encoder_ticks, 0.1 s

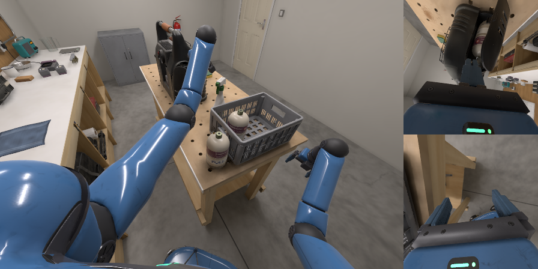R joints 11 31 94 8 -111 -161, 627 -293 -17, 25 8 -96, -43 -89 -19, 94. L joints 0 77 53 -25 -90 38, 840 306 316, 59 42 -69, -68 72 -14, 3. Torso joints 577. Camera 107 25 605, 66 23 -71, 32 -95 0
2173,2399,3117,2138,785,221,94,2045,2922,2654,1764,1027,2480,3,577

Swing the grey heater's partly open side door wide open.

2173,2399,3117,2138,785,222,94,2035,2931,2627,1717,1052,2455,6,577
